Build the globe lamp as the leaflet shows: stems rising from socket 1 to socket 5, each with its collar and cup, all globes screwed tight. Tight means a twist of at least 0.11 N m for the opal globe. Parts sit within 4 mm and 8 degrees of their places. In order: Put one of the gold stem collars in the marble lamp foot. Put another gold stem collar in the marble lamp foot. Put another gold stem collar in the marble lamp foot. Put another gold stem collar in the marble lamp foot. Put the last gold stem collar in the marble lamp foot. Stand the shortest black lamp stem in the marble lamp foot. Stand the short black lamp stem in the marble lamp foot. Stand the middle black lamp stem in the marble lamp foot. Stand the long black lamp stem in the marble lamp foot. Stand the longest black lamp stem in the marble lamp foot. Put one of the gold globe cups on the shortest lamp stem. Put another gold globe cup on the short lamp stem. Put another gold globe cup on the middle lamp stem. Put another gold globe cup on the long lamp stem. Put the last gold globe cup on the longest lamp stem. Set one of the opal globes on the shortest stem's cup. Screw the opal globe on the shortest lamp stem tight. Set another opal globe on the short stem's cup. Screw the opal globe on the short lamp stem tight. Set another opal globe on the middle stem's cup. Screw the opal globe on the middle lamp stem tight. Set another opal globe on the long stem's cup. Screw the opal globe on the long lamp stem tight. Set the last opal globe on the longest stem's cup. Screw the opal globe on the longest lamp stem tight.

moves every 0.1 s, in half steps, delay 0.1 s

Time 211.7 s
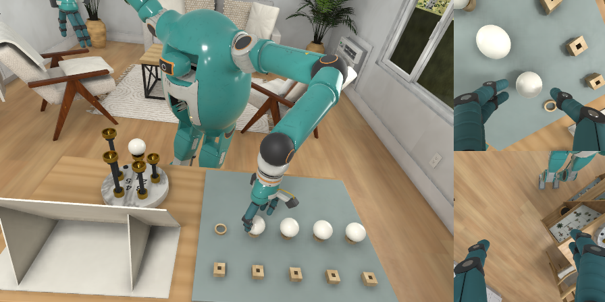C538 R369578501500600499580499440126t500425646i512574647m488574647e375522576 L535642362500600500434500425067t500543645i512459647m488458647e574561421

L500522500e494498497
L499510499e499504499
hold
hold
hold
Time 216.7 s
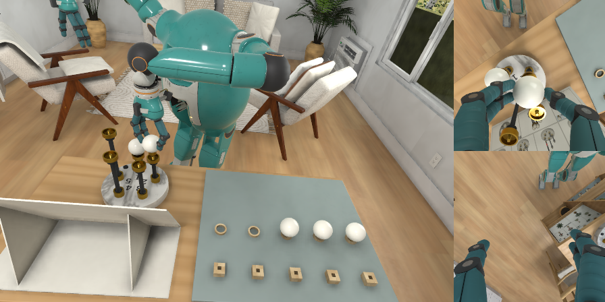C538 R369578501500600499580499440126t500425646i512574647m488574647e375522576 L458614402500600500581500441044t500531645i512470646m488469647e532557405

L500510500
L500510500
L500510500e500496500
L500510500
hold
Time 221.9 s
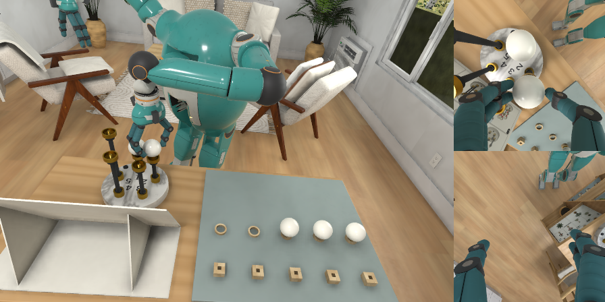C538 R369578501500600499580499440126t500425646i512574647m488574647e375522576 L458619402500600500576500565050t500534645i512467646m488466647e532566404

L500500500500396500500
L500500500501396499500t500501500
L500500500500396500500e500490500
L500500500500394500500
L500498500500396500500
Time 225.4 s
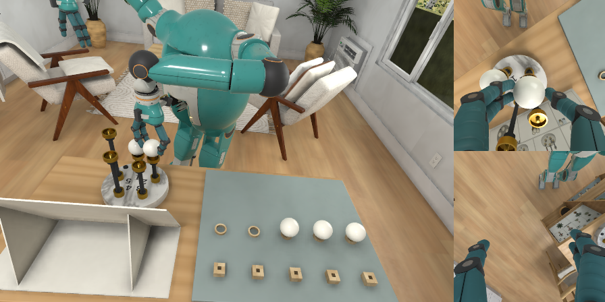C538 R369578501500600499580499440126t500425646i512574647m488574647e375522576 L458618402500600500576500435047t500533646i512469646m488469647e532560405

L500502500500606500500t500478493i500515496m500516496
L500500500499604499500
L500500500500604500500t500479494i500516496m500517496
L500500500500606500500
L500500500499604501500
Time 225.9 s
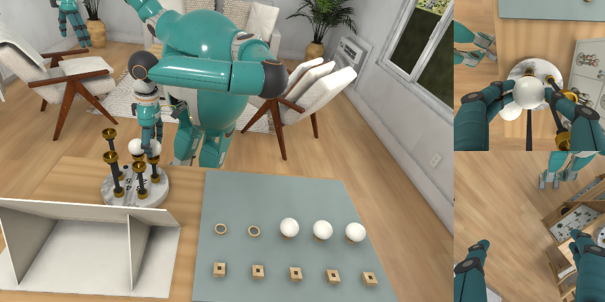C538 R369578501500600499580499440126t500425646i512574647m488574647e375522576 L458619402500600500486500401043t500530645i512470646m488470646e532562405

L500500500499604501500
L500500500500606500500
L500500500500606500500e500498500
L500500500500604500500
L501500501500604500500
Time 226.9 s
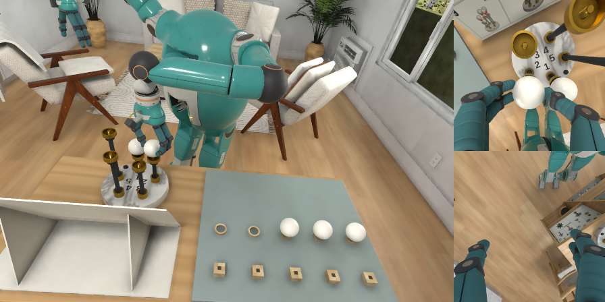C538 R369578501500600499580499440126t500425646i512574647m488574647e375522576 L457619402500600500416500554043t500530645i512470646m488470646e532564404

L500500500500606500500e499498501
L500500500500606500500
L500500500500606500500
L500500500500606500500
L500500500500604500500
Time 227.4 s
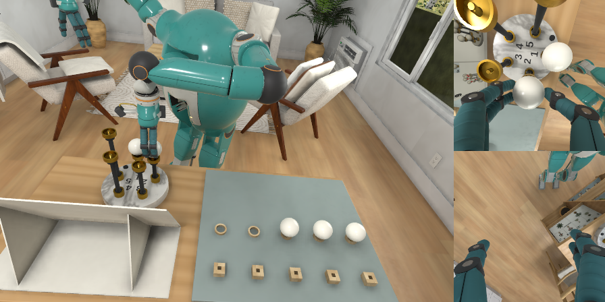C538 R369578501500600499580499440126t500425646i512574647m488574647e375521576 L458619402500600500491500600043t500530645i512470646m488470646e532565405

L500500500500604500500
L500500500500606500500
L501500501500604500500
L500500500500604500500e500496500
L500500500500598500500
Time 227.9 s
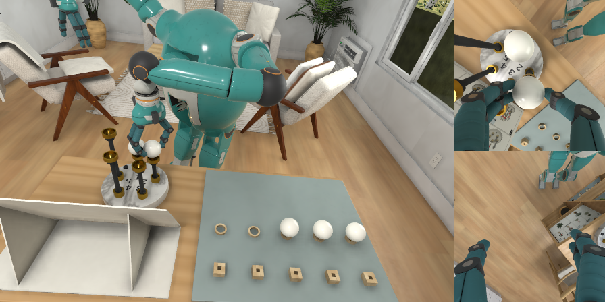C538 R369578501500600499580499440126t500425646i512574647m488574647e375521576 L458619402500600500585500553043t500530645i512470646m488470646e532567404

L500500500500560500500
L500500500500520500500
hold
hold
L500500500499498499500t500490498i500508499m500509499
L500500500499492499500t500501500i500501500m500501500
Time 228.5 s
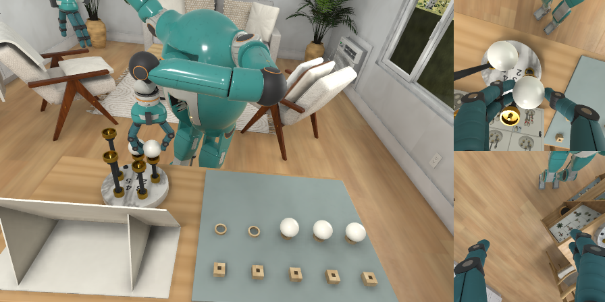C538 R369578501500600499580499440126t500425646i512574647m488574647e375521576 L457619402500600500598500519043t500530645i512470646m488470646e532566404

L500500500500480500500t500501500i500499500m500499500
L501500501500464500500t500502500i500497500m500497500
L503500500500434500500t500503500i500496500m500496500
L501500499500408500500
L500500500501398501500
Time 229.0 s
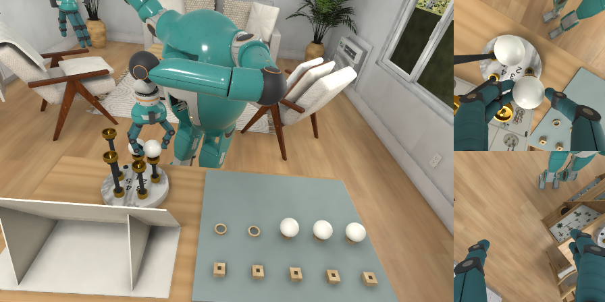C538 R369578501500600499580499440126t500425646i512574647m488574647e375521576 L458619402500600499588500548049t500533645i512467646m488467647e532566404

L499500501501394501500
L500498500500394500500t500501500i500499500m500499500
L500498500500394500500
L500500500500396500500i500499500e500490500
L500500500500396500500
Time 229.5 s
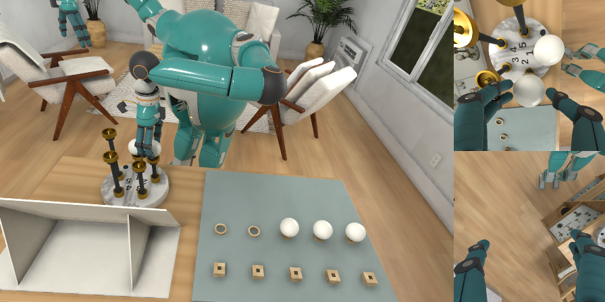C538 R369578501500600499580499440126t500425646i512574647m488574647e375521576 L458619402500600500507500600053t500536645i512466646m488465647e532566404

L500498500500396500500
L500500500501396501500
L500500500500396500500
L500500500501396499500
L500500500500394500500
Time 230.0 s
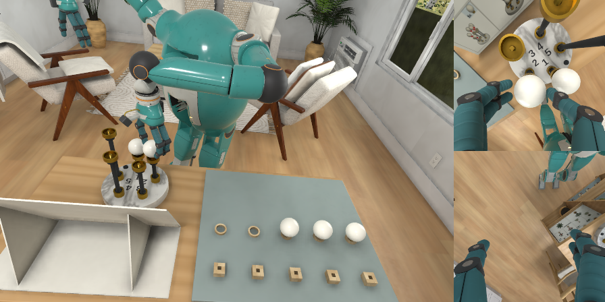C538 R369578501500600499580499440126t500425646i512574647m488574647e375522576 L458619402500600500426500568054t500536645i512465646m488465647e532564404

L500500500500396500500
L500498500500396500500e501490501
L500500500500396500500
L500500500500394500500
L500500500500396500500
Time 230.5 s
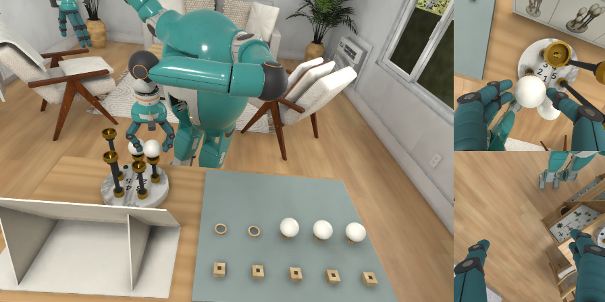C538 R369578501500600499580499440126t500425646i512574647m488574647e375522576 L458619402500600500406500465054t500536645i512465646m488465647e532563405

L499498499500396500500
L500500500500394500500
L500500500500396500500
L500500500500396500500e501488501
L500500500500396500500
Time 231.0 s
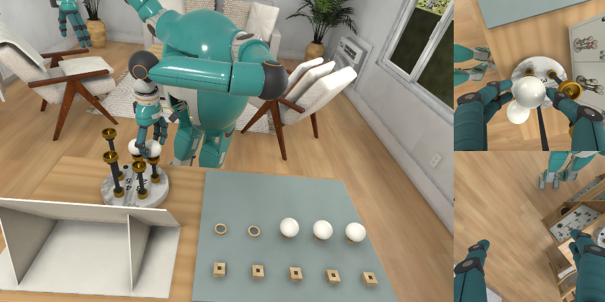C538 R369578501500600499580499440126t500425646i512574647m488574647e375522576 L458619402500600500479500402054t500536645i512465646m488465647e532562405

L500498500500394500500
L500500500501396501500
L500500500501394501500
L500500500500396500500
L500500500500404500500
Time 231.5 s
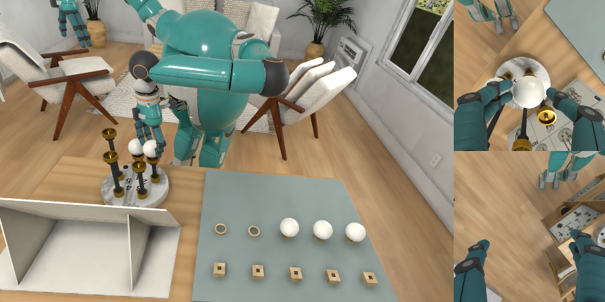C538 R369578501500600499580499440126t500425646i512574647m488574647e375522576 L458619402500600500564500423054t500536645i512465646m488465647e532560405

L500500500500440500500
L500500500500478500500
hold
hold
L500500500500504500500t500496500i500504500m500504500
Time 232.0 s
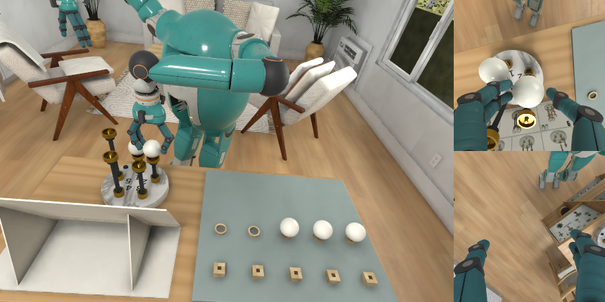C538 R369578501500600499580499440126t500425646i512574647m488574647e375522576 L458619402500600500595500470054t500536645i512465646m488465647e532560405

L500500500500508500500t500495500m500505500
L500500500500520500500i500505500m500505500
L500500500500538500500t500495500i500504500m500505500
L500500500500566500500t500499500i500500501m500501500
L500500500500592500500t500491498i500505499m500506498e500498500
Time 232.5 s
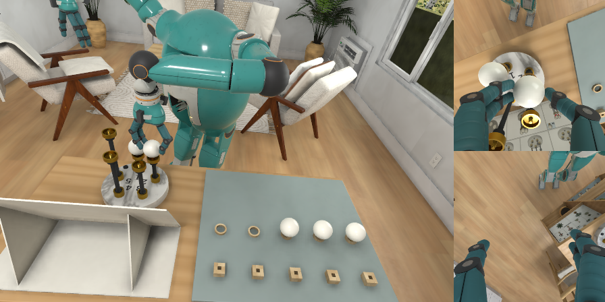C538 R369578501500600499580499440126t500425646i512574647m488574647e375522576 L458619402500600500589500455047t500533645i512469646m488469647e532560405

L500500500500602500500t500484496i500512498m500512497
L500500500500604500500t500479494i500516496m500517496
L500500500500606500500
L501500501499606499500t500479494i500516496m500518496
L501500501500606500500m500517496
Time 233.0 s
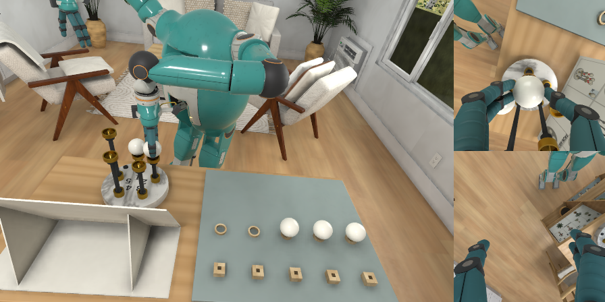C538 R369578501500600499580499440126t500425646i512574647m488574647e375522576 L458619401500600500516500401044t500531645i512470646m488470646e532561405

L499500501500606500500
L500500500500604500500
L500500500500604500500
L500500500500604500500e500498500
L501500501500604500500
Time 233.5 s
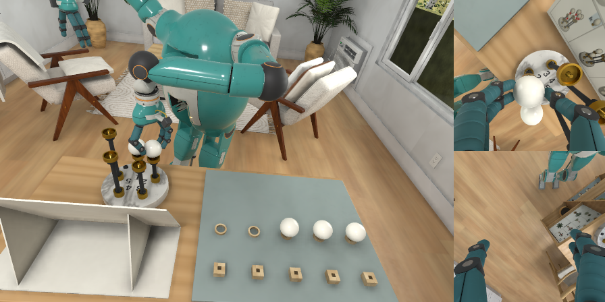C538 R369578501500600499580499440126t500425646i512574647m488574647e375522576 L457619402500600500425500434044t500531645i512470646m488470646e532563405

L503500500500604500500
L501500499500606500500
L500500500499606499500
L500500500499604499500
L500500500500606500500
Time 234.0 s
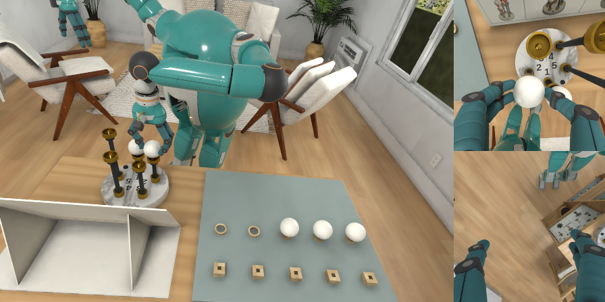C538 R369578501500600499580499440126t500425646i512574647m488574647e375522576 L457619402500600500404500527044t500531645i512470646m488470646e532564404

L500500500500606500500
L501500501499604499500e500498500
L500500500499604499500
L500500500500604500500
L501500499500604500500
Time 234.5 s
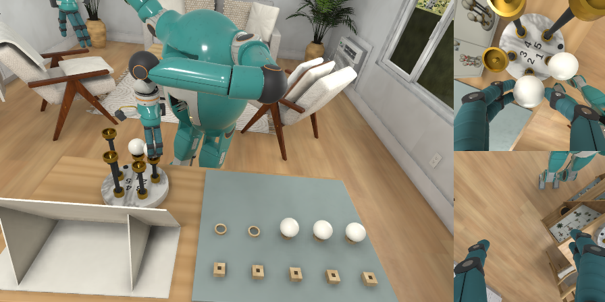C538 R369578501500600499580499440126t500425646i512574647m488574647e375522576 L457619402500600500472500596044t500531645i512470646m488470646e532565404

L501500499500606500500
L500500500500606500500
L500500500500604500500
L500500500500604500500e500496500
L500500500499606501500
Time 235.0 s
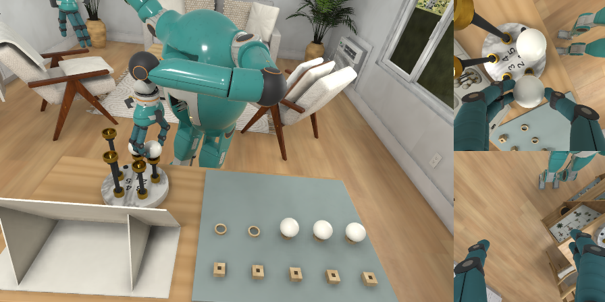C538 R369578501500600499580499440126t500425646i512574647m488574647e375522576 L458619402500600500565500576044t500531645i512470646m488470646e532567404

L500500500499598501500
L500500500500560500500
L500500500500520500500
hold
hold
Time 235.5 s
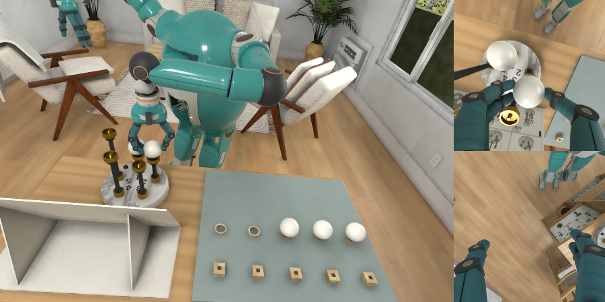C538 R369578501500600499580499440126t500425646i512574647m488574647e375522576 L458619402500600500598500518044t500531645i512470646m488470646e532567404

L500500500500496500500t500489497i500508498m500509498
L500500500500492500500t500501500i500501500m500501500
L499500501500480500500t500502500i500498500m500498500
L499500501500464500500t500502500i500497500m500497500
L500500500500436500500t500503500i500496500m500496500
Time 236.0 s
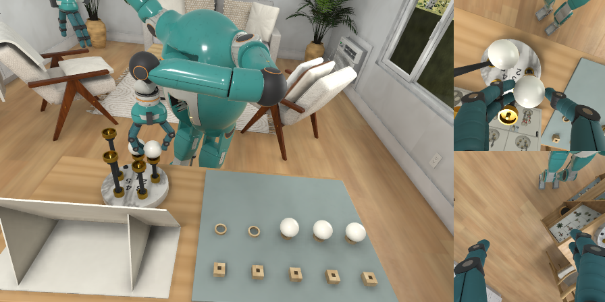C538 R369578501500600499580499440126t500425646i512574647m488574647e375522576 L458619402500600500597500526047t500533645i512470646m488469647e532567404

L500500500500410500500i500496500m500496500
L500500500500400500500
L500500500500400500500
L499500499500400500500t500501500
L499500499500400500500e499490501
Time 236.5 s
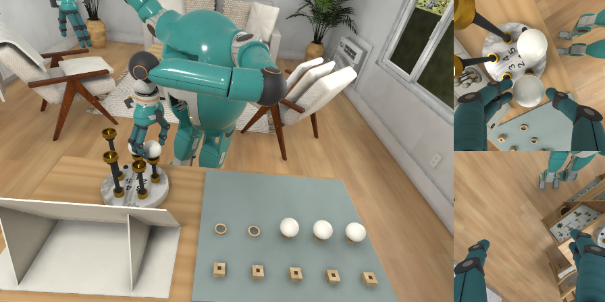C538 R369578501500600499580499440126t500425646i512574647m488574647e375522576 L458619402500600500548500588054t500536645i512465646m488465647e532566404

L500500500500398500500
L500498500500398500500
L500502500500398500500
L500500500500398500500
L500500500500398500500
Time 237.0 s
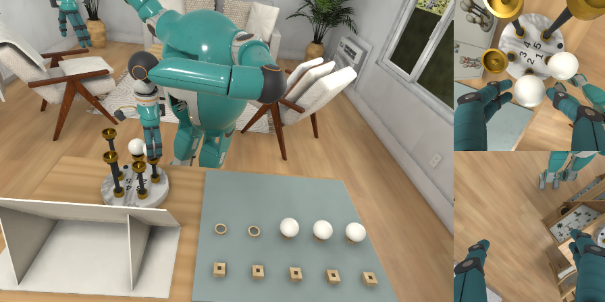C538 R369578501500600499580499440126t500425646i512574647m488574647e375522576 L457619402500600500456500590055t500536645i512465646m488464647e531565404

L500500500500400500500
L500500500500398500500
L500500500500398500500
L500500500500400500500e501490501
L499500501500398500500
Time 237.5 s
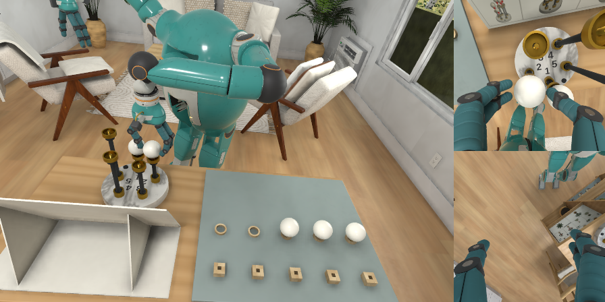C538 R369578501500600499580499440126t500425646i512574647m488574647e375522576 L457619402500600500401500514055t500536645i512465646m488464647e531565404

L499498501500400500500
L500500500500398500500
L499500499500398500500
L499500499500406500500
L500500500500442500500
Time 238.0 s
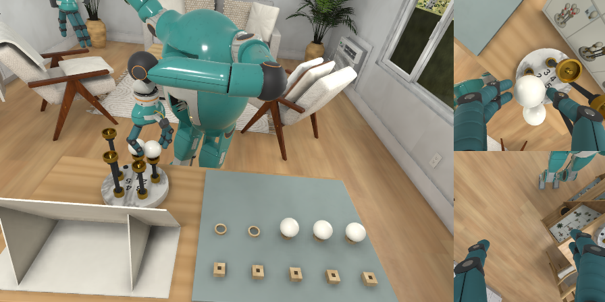C538 R369578501500600499580499440126t500425646i512574647m488574647e375521576 L457619402500600500433500426055t500536645i512465646m488464647e531563405

hold
hold
hold
L500500500500502500500t500495500i500505500m500505500
L500500500500508500500
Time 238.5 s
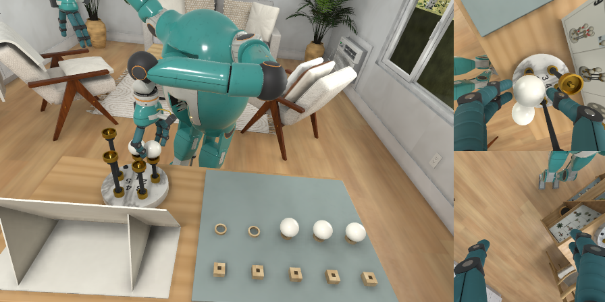C538 R369578501500600499580499440126t500425646i512574647m488574647e375521576 L457619402500600500453500412055t500536645i512465646m488464647e531563405

L500500500500522500500t500495500m500505500
L500500500500536500500t500495500i500505500m500505500
L500500500500562500500t500496499i500503499m500503499
L500500500500586500500t500488497i500509498m500509498
L500502500500594500500t500480494i500514496m500514496e501498499
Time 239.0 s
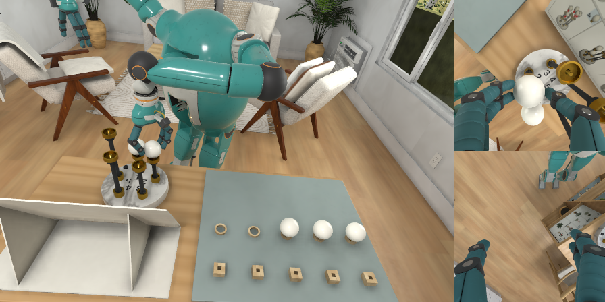C538 R369578501500600499580499440126t500425646i512574647m488574647e375521576 L457619402500600500423500436046t500532646i512469646m488469647e531563405

L500500500500596500500t500479493i500515496m500515496
L500500500500598500500t500479494i500516497m500516497
L500500500500596500500
L500500500500596500500i500516496
L500500500500596500500m500516496
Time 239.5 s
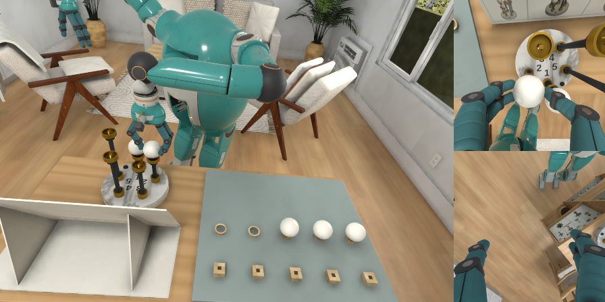C538 R369578501500600499580499440126t500425646i512574647m488574647e375522576 L457619402500600500402500522044t500531645i512470646m488470646e531564404

L500500500500596500500
L500500500500598500500
L500500500500598500500e501498501
L500500500500592500500
L500500500500568500500
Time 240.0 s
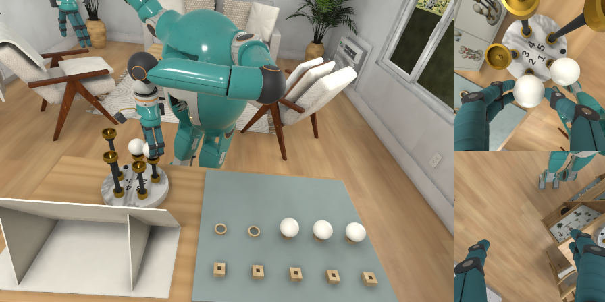C538 R369578501500600499580499440126t500425646i512574647m488574647e375522576 L457619402500600500459500591044t500531645i512470646m488470646e531565404

L500500500500544500500
L500500500500532500500
L500500500500530500500
L500500500500530500500
L500500500500530500500
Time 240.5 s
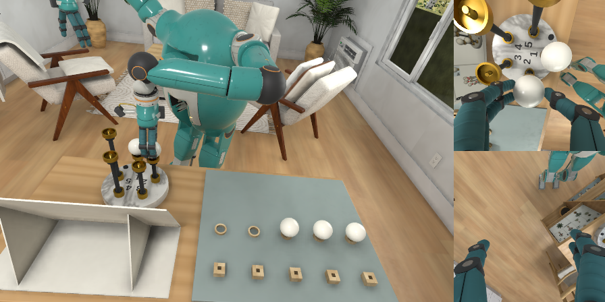C538 R369578501500600499580499440126t500425646i512574647m488574647e375522576 L457619402500600500495500600044t500531645i512470646m488470646e531565404

L500500500500530500500
L500500500500530500500
L500500500500532500500
L500500500500532500500
L500500500500530500500
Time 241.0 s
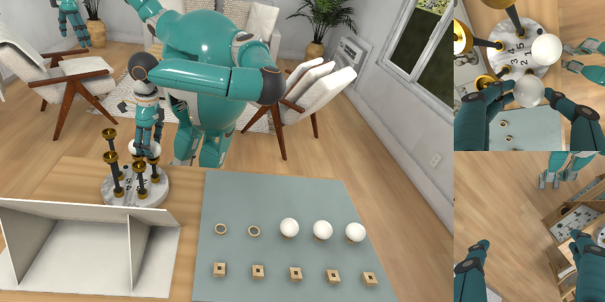C538 R369578501500600499580499440126t500425646i512574647m488574647e375522576 L457619402500600500527500596044t500531645i512470646m488470646e531566404

L499500499500530500500
L499500499500530500500
L500500500501530501500
L500500500501530501500
L497500500500530500500
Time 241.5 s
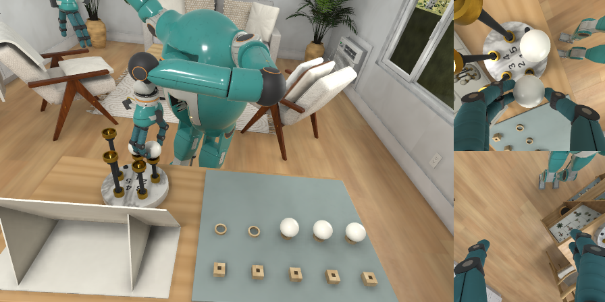C538 R369578501500600499580499440126t500425646i512574647m488574647e375522576 L457619402500600500553500585044t500531645i512470646m488470646e531566404

L497500500499524499500
L500500500500498500500
hold
hold
hold
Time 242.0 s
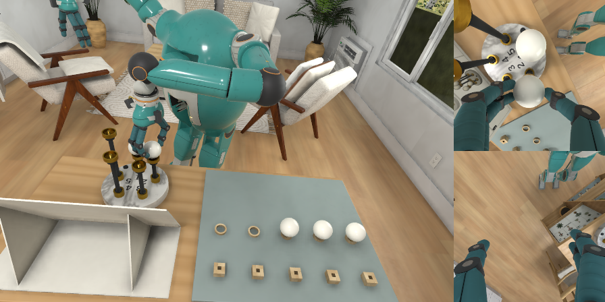C538 R369578501500600499580499440126t500425646i512574647m488574647e375522576 L457619402500600500559500581044t500531645i512470646m488470646e531567404

hold
Lt500481495i500514497m500514497
L500498500t500491498i500506499m500506499
L500496500t500501500i500499500m500499500
L500490500t500502500i500498500m500498500
L501474499t500503500i500497500m500497500
L510462496500496500500t500504500i500496500m500496500
L530466488500486500500t500510500i500490500m500490500
L554476479500476500500
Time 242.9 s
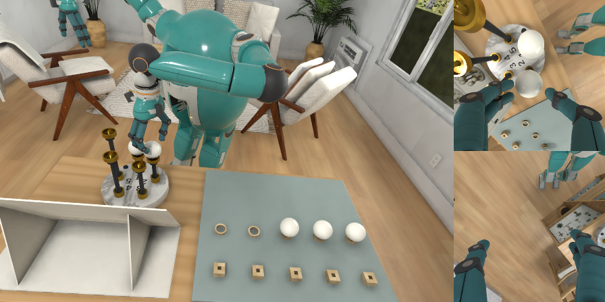C538 R369578501500600499580499440126t500425646i512574647m488574647e375522576 L458614401500600500558500581050t500534645i512467646m488467647e532564404

L582492467500464500500i500493500m500493500
L597504461500456500500
L606514458500454500500
L606520458501454499500
L603522458501452499500
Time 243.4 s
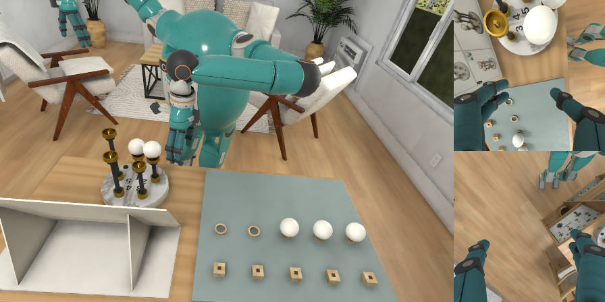C538 R369578501500600499580499440126t500425646i512574647m488574647e375522576 L481613392500600500527500596067t500543645i512459646m488459647e553561409

L603522458500452500500
L606524458500452500500
L605524459500454500500
L603524458499454499500
L605522456499452499500
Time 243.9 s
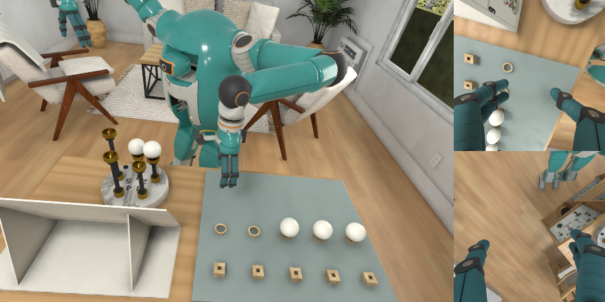C538 R369578501500600499580499440126t500425646i512574647m488574647e375522576 L513620380500600500477500597067t500543645i512459646m488459647e573557421

L603524458500452500500
L605524459500452500500
L605526459500454500500
L602530459500454500500
L593534462499456499500
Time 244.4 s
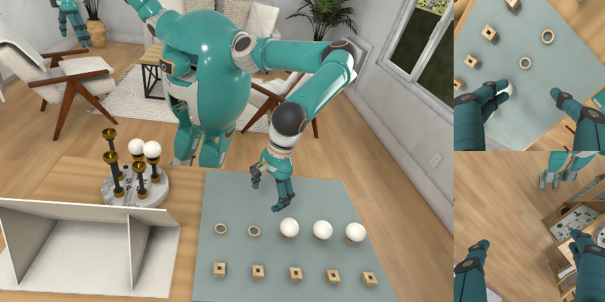C538 R369578501500600499580499440126t500425646i512574647m488574647e375522576 L542627368499600501437499577067t500543645i512459646m488459647e581553429

L582536467499462499500
L557536476499470499500
L532532487499480499500
L514520495500490500500
hold
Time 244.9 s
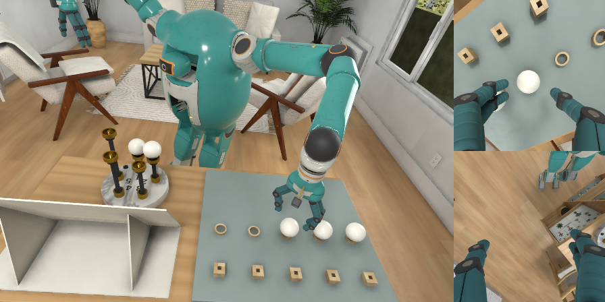C538 R369578501500600499580499440126t500425646i512574647m488574647e375522576 L558636362500600500417500556067t500543645i512459646m488459647e582555429

hold
hold
L499516501
L497532503499500499500
L497542503
L500540500e495508491
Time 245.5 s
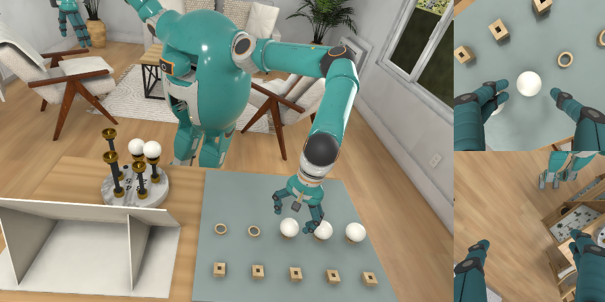C538 R369578501500600499580499440126t500425646i512574647m488574647e375522576 L558640362500600500417500555067t500543645i512459646m488459647e581557428

L501532499
L500520500
L501510501
hold
hold
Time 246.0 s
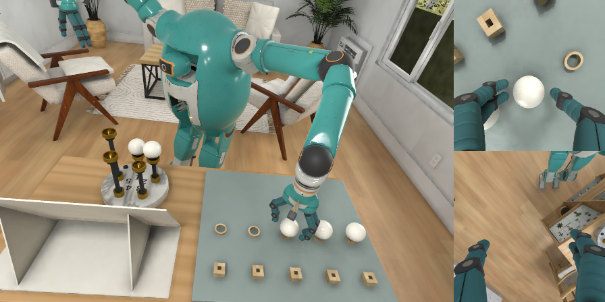C538 R369578501500600499580499440126t500425646i512574647m488574647e375522576 L558647362500600500417501555067t500543645i512459646m488459647e580559426

Lt500496500i500504500m500504500
Lt500488500i500512500m500512500
L500500500t500488500m500512500
Lt500496500i500503500m500503500
Lt500496500i500503500m500503500
Lt500492499i500506499m500506499
Lt500487497i500510498m500510498
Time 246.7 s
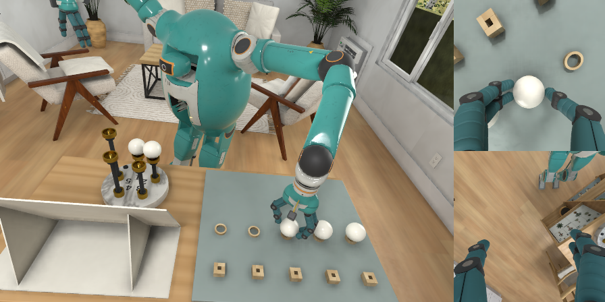C538 R369578501500600499580499440126t500425646i512574647m488574647e375522576 L558647362500600500417501555049t500533645i512468646m488467647e580559426

L500490500
L500478500t500488497i500510498m500511498
L494462500500494500500
L486454502500488500500
L462448509500474500500m500510498
L434446515501462501500
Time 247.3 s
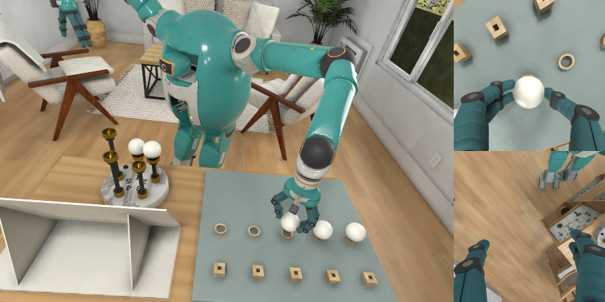C538 R369578501500600499580499440126t500425646i512574647m488574647e375522576 L557640362500600499414501552044t500531645i512470646m488469646e581556428

L413448519503452500500
L402452521501448499500
L395456522500446500500
L392458522500444500500
L395460522501444501500
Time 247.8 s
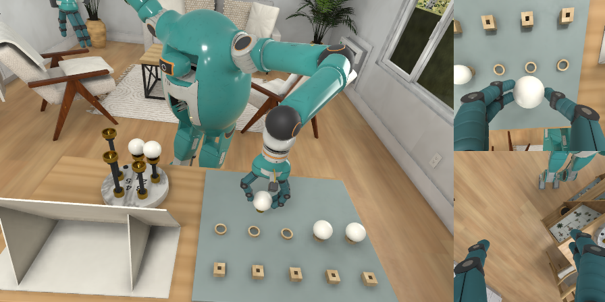C538 R369578501500600499580499440126t500425646i512574647m488574647e375522576 L536627367501600500401501515044t500531645i512470646m488469646e578555425

L393460524501444501500e452504463
L393460524501446499500e446504463
L390460524500446500500
L392464525501444501500
L393460524501444501500
